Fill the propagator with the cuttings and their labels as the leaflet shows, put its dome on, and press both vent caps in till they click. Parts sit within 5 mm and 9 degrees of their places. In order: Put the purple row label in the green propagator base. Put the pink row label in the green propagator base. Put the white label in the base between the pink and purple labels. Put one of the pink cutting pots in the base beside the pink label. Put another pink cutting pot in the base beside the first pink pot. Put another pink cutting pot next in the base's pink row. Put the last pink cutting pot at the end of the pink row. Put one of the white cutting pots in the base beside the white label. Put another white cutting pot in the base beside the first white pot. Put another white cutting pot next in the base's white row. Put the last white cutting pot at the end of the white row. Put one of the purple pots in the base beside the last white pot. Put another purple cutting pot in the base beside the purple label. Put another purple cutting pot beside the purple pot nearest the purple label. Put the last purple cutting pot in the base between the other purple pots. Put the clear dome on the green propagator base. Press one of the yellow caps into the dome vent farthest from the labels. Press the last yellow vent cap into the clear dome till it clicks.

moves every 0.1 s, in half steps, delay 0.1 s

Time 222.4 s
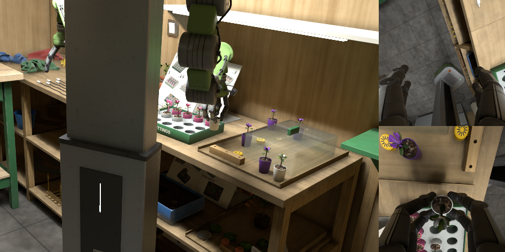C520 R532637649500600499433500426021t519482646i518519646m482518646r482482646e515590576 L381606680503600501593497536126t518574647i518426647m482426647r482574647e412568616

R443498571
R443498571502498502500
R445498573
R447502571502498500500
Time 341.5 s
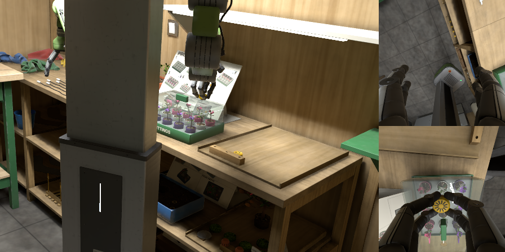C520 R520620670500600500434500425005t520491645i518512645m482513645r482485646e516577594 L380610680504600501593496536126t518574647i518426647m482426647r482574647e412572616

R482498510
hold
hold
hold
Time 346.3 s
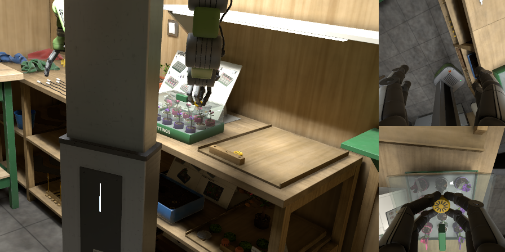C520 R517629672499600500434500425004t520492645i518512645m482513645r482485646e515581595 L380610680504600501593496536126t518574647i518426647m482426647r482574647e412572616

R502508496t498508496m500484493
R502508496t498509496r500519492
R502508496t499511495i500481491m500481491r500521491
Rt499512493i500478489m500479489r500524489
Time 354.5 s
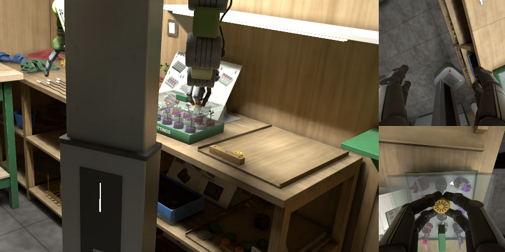C520 R517630671499600501434500425002t520493644i518511645m482512645r482485645e515582594 L380610680504600501593496536126t518574647i518426647m482426647r482574647e412572616

hold
R500506494
R498504492
hold
R496502492
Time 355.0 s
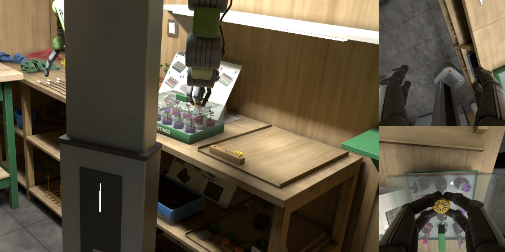C520 R517630671499600501434500425002t520493644i518511645m482512645r482485645e515582594 L380610680504600501593496536126t518574647i518426647m482426647r482574647e412572616

hold
hold
R498500498t498510495i500481491m500481491r500523490
R498500500t498511494i500478489m500478489r500525489
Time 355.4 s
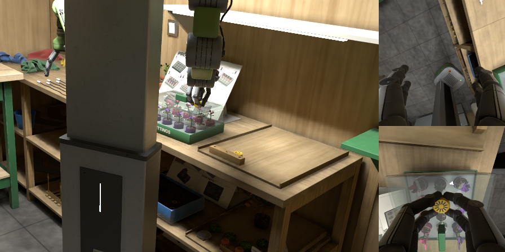C520 R517630671499600501434500425002t520493644i518511645m482512645r482485645e514582594 L380610680504600501593496536126t518574647i518426647m482426647r482574647e412572616

R500502500
R500504500
R500506500t498510495i500481491m500481491r500523490
R502506500t498511494i500478489m500478489r500525489
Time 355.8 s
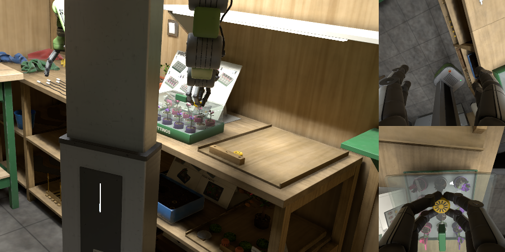C520 R517630671499600501434500425002t520493644i518511645m482512645r482485645e514581595 L380610680504600501593496536126t518574647i518426647m482426647r482574647e412572616

R502504500
R500502504
R502502504
R504500502
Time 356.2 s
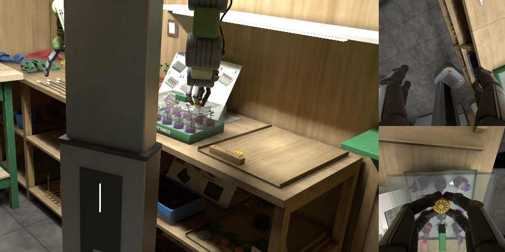C520 R516630672499600501434500425002t520493644i518511645m482512645r482485645e514581595 L380610680504600501593496536126t518574647i518426647m482426647r482574647e412572616

R504498500
R504500498
R504498498t498508496i500482492m500482492r500521491
R504498498t498507497i500484493m500484493r500519493
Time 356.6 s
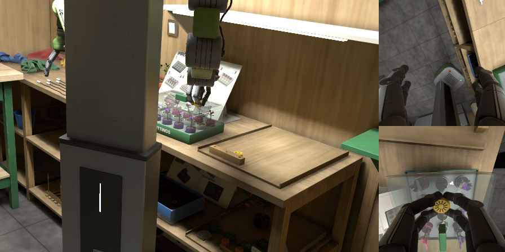C520 R517629672499600500434500425002t520493644i518511645m482512645r482485646e515581596 L380610680504600501593496536126t518574647i518426647m482426647r482574647e412572616

R504500498r500520492
R504504498r500519492
R504506498t499509495i500482491m500481491r500522490
R504506498t499511494i500479490m500479490r500524489
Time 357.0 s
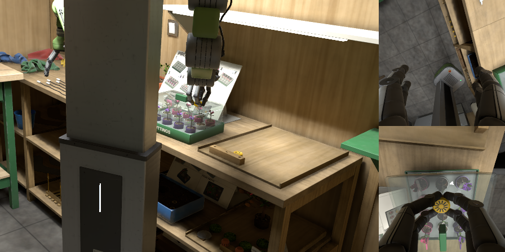C520 R517629672499600500434500425002t520493645i518511645m482513645r482485646e515581596 L380610680504600501593496536126t518574647i518426647m482426647r482574647e412572616

Rt499512494i500477489m500477489r500525489
R506504498
R508502498t498511494
R506504496
R502506496
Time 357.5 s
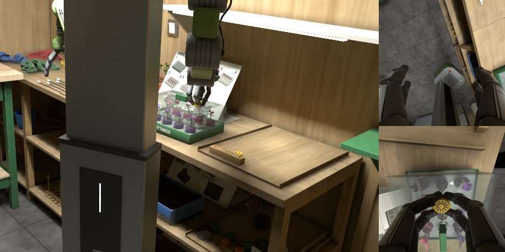C520 R517630672499600500434500425001t520494644i518511645m482513645r482485645e515581596 L380610680504600501593496536126t518574647i518426647m482426647r482574647e412572616

hold
R502508496
hold
R502506496
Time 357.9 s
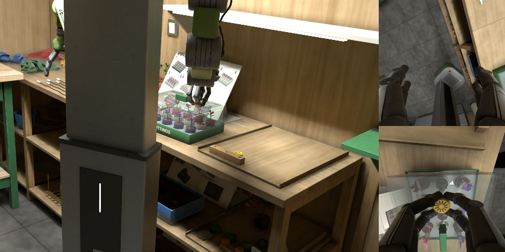C520 R517630672499600501434500425001t520494644i518511645m482513645r482485645e515581596 L380610680504600501593496536126t518574647i518426647m482426647r482574647e412572616

R506504496
R508504496
R510504494
R510500494
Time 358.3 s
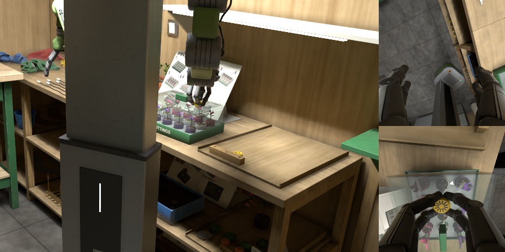C520 R517630672499600501434500425001t520494644i518511645m482513645r482485645e515581596 L380610680504600501593496536126t518574647i518426647m482426647r482574647e412572616

R506502496
R500504498
hold
R500506498
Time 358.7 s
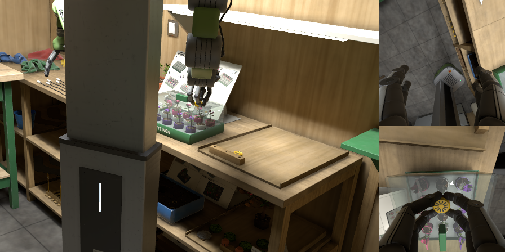C520 R518630672499600501434500425001t520494644i518511645m482513645r482485646e515581595 L380610680504600501593496536126t518574647i518426647m482426647r482574647e412572616

hold
R502506496
R504504494
R506504496
R506502494
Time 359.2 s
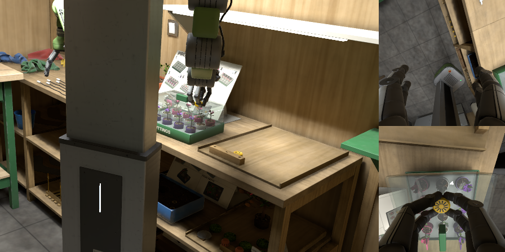C520 R518630672499600501434500425001t520494644i518511645m482513645r482485646e515581595 L380610680504600501593496536126t518574647i518426647m482426647r482574647e412572616

R504500490
R504502496
R504504498
R504506496
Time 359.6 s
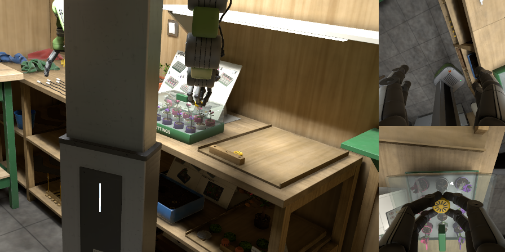C520 R518629672499600501434500425001t520494644i518511645m482513645r482485646e515581595 L380610680504600501593496536126t518574647i518426647m482426647r482574647e412572616

R502508496
hold
hold
R504504492
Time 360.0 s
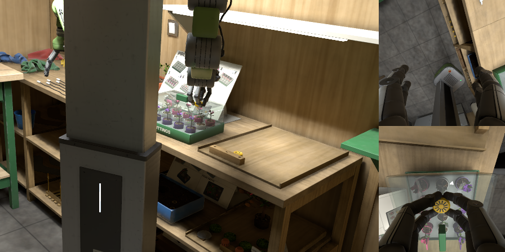C520 R518630672499600501434500425001t520494644i518511645m482513645r482485646e515582595 L380610680504600501593496536126t518574647i518426647m482426647r482574647e412572616

R504504490
R504504490
R502502490
R500502492
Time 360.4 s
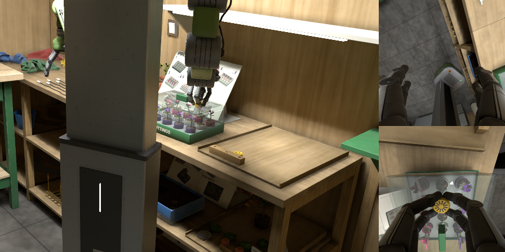C520 R518629672499600501434500425001t520493644i518510645m482512645r482485646e515582594 L380610680504600500593496536126t518574647i518426647m482426647r482574647e412572616

R500504494
R502506494
R502508494
R500508496
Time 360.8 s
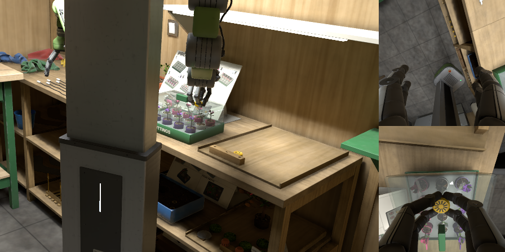C520 R518629672499600501434500425001t520493644i518510645m482512645r482484646e515582594 L380610680504600501593496536126t518574647i518426647m482426647r482574647e412572616

R500508494
R500504490
R498504490
R498502490
